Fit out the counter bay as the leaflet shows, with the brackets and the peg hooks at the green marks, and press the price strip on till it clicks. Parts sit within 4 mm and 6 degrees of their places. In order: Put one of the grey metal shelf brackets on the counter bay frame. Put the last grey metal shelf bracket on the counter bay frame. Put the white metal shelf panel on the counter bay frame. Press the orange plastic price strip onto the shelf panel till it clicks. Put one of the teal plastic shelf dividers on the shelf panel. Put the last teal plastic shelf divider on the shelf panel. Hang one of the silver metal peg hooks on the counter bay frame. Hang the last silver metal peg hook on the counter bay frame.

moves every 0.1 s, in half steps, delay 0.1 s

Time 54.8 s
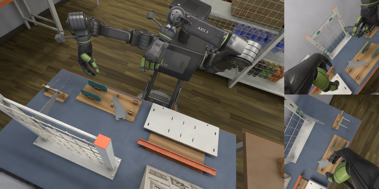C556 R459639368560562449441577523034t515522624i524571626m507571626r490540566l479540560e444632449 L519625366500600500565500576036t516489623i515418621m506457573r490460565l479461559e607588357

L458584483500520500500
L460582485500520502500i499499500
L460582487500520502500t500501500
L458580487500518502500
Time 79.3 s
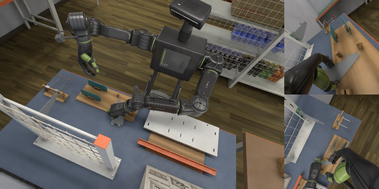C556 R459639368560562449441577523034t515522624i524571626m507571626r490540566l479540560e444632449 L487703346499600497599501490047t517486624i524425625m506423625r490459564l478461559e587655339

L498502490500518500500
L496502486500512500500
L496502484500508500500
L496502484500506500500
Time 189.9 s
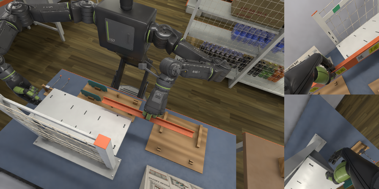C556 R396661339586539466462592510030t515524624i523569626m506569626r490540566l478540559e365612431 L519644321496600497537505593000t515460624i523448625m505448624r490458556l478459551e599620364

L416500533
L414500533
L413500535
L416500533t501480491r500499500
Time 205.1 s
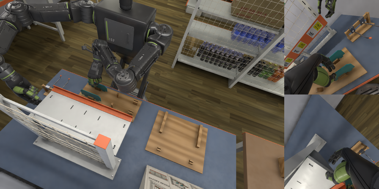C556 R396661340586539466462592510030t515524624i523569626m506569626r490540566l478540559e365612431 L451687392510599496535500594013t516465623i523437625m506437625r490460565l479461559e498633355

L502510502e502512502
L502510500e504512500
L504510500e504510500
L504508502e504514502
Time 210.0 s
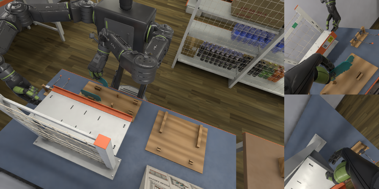C556 R396661339586539466462592510030t515524624i523569626m506569626r490540566l478540559e365612431 L459660381507600493561501579000t515460624i523447625m506447625r490458556l478458551e515601345

L523432458500530502500
L523444456500530502500
L523458454500532500500e598518489
L521466452500532500500
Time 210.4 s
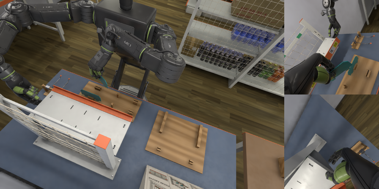C556 R396661339586539466462592510030t515524624i523569626m506569626r490540566l478540559e365612431 L464646371505600492580501561000t515460624i523447625m506447625r490458556l478458551e542596342

L521470452500532500500
L521470452500532500500
L519470452500532500500
L515476450500532500500
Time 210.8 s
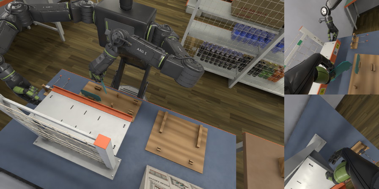C556 R396661340586539466462592510030t515524624i523569626m506569626r490540566l478540559e365612431 L467639360503600491592501540000t515460624i523447625m506447625r490458556l478458551e559599343

L511484446500532500500
L507492442500532500500
L503498440498532500500
L499500440498532502500
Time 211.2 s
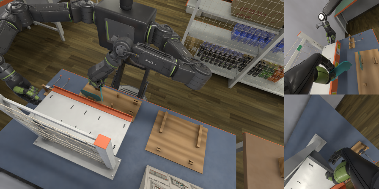C556 R396661339586539466462592510030t515524624i523569626m506569626r490540566l478540559e365612431 L468638347501600491599501517000t515460624i523447625m506447625r490458556l478458551e566605344

L499500440500532502500
L501500440498532500500
L501500442498532500500
L503498442498532500500
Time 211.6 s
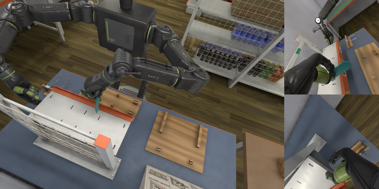C556 R396661339586539466462592510030t515524624i523569626m506569626r490540566l478540559e365612431 L468638334498600491600501493000t515460624i523447625m506447625r490458556l478458551e565609343

L503496440498532500500e472506492
L499498442498532500500
L497502442498532500500
L495516444498524500500
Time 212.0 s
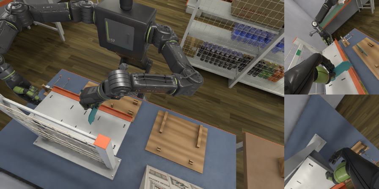C556 R396661339586539466462592510030t515524624i523569626m506569626r490540566l478540559e365612431 L467638320496600491595501469000t515460624i523447625m506447625r490458556l478458551e558611341

L493528448498512500500
L495528462
L496522476500502500500
L500512490
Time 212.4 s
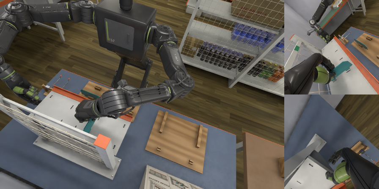C556 R396661339586539466462592510030t515524624i523569626m506569626r490540566l478540559e365612431 L466644312495599491593501463000t515460624i523447625m506447625r490458556l478458551e553614340

hold
hold
L502498500
L502502498498500502500
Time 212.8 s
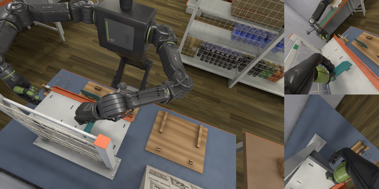C556 R396661340586539466462592510030t515524624i523569626m506569626r490540566l478540559e365612431 L465645311495600491593501463000t515460624i523447625m506447625r490458556l478458551e551615340

L502506498
L504506498500502504500
L504504498
L502504498
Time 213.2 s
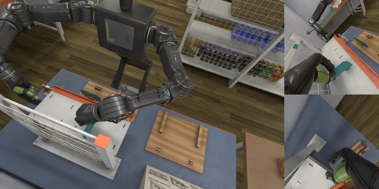C556 R396661339586539466462592510030t515524624i523569626m506569626r490540566l478540559e365612431 L466646310493599491592503462000t515460624i523447625m506447625r490458556l478458551e552616340

L502502498500500502500
hold
hold
hold
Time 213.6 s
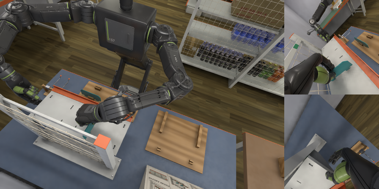C556 R396661340586539466462592510030t515524624i523569626m506569626r490540566l478540559e365612431 L466646310492599491592504462000t515460624i523447625m506447625r490458556l478458551e552617340

L502502502
L502500504
L502500504
L502498506
hold
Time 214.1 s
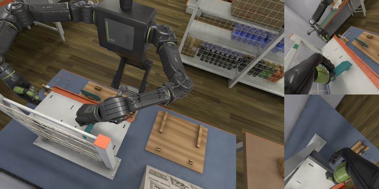C556 R396661339586539466462592510030t515524624i523569626m506569626r490540566l478540559e365612431 L466647310492599491592504462000t515460624i523447625m506447625r490458556l478458551e552617340

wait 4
L502498502
L502500502
hold
L502500502
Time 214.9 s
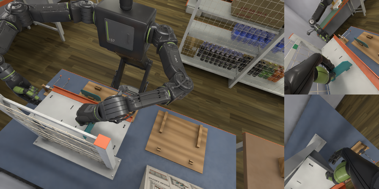C556 R396661339586539466462592510030t515524624i523569626m506569626r490540566l478540559e365612431 L465647310492599491592504462000t515460624i523447625m506447625r490458556l478458551e552617340

L502500502
L502502502
L502504502
L502504502
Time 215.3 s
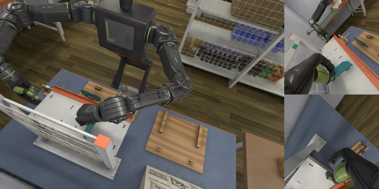C556 R396661339586539466462592510030t515524624i523569626m506569626r490540566l478540559e365612431 L465647310492599491592504462000t515460624i523447625m506447625r490458556l478458551e553617340

L502502502i499509496r500499500
L504502502
L504504502
L502504502
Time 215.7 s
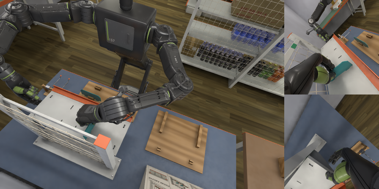C556 R396661339586539466462592510030t515524624i523569626m506569626r490540566l478540559e365612431 L466649310492599491592504462000t515460624i525447625m506447625r490457556l478458551e553618340

hold
L500500504e498496500
Le498496500
L502500502
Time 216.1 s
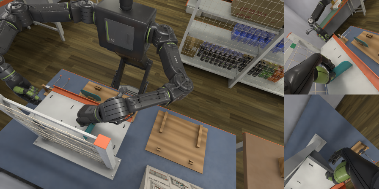C556 R396661339586539466462592510030t515524624i523569626m506569626r490540566l478540559e365612431 L465649311492599491592503462000t515460624i525447625m506447625r490457556l478458551e553617340

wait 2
Lt501486495i498506498m499507497
Lt500495498i499502499m500502499
Lt500501500i500499500m500499500
Lt500503500i500497500m500497500
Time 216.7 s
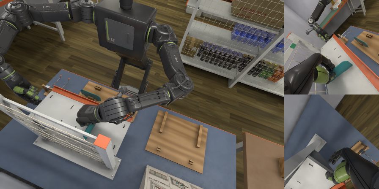C556 R396661340586539466462592510030t515524624i523569626m506569626r490540566l478540559e365612431 L465649311492599491592504462000t515461624i525446625m506446625r490457556l478458551e553617340

Lt500505500i501495500m500495500
L502500502t500511500i501488500m500488500r500502504l500502504
Lt500509500i499491500m500491500r500501504l500501503
Lt500505500r500502507l501502506
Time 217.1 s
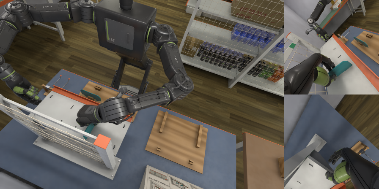C556 R396661339586539466462592510030t515524624i523569626m506569626r490540566l478540559e365612431 L465650311492599491592504462019t515470624i525436625m506436625r490459559l478460554e553618340

Li499499500m500499500l500500503
Lr500501505l500500503
Lr500500502l500500502
Lr500500502
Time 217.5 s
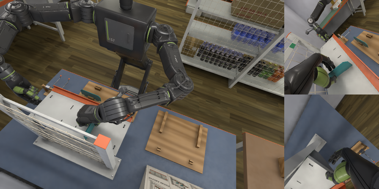C556 R396661339586539466462592510030t515524624i523569626m506569626r490540566l478540559e365612431 L465650311492599491592504462021t515471624i524435625m506435625r490460565l478460558e553618340

hold
Ll501500501
hold
Ll500501501
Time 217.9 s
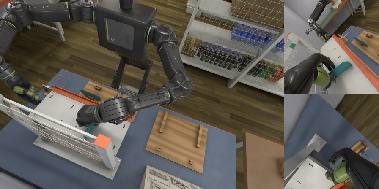C556 R396661339586539466462592510030t515524624i523569626m506569626r490540566l478540559e365612431 L465649311492599491592504462021t515471624i524435625m506435625r490460566l479460559e553618340

L502494502
L502490502
L502486502
L502484502
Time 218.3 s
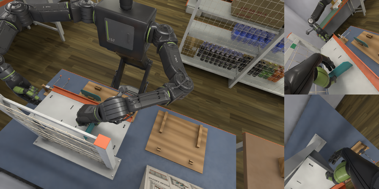C556 R396661339586539466462592510030t515524624i523569626m506569626r490540566l478540559e365612431 L465648311492599491592504462021t515471624i524435625m506435625r490460566l478461560e553617340

L502480502
L502476500
L502474500
L502476502
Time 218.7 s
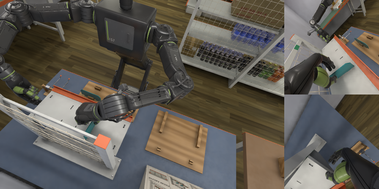C556 R396661339586539466462592510030t515524624i523569626m506569626r490540566l478540559e365612431 L465643310492599491592504462021t515471624i524435625m506435625r490460566l478461560e552615340

L502482504
L502486502
L502490502
hold
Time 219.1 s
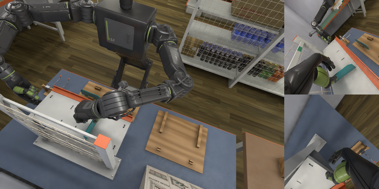C556 R396661339586539466462592510030t515524624i523569626m506569626r490540566l478540559e365612431 L465641311492599491592504462021t515471624i524435625m506435625r490460566l478461560e552614340

hold
L502498508500494500500t500499500i500501500m500501500
L500500516500488500500t500497500i499501500m500502500
L498500524500482500500t500501500i499500500m501500500
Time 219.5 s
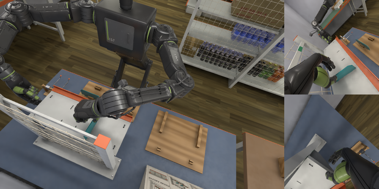C556 R396661339586539466462592510030t515524624i523569626m506569626r490540566l478540559e365612431 L465641312493599491594503465020t515471624i524435625m506436625r490460566l478461560e552614340

L496498528500476500500t500496499i499502499m500502499l501500499e522488504
L495496534500470500500t500501500i500501500m499500500l501500500
L493498540500468498500m499500500
L491500542500468500500t500501501m500499501
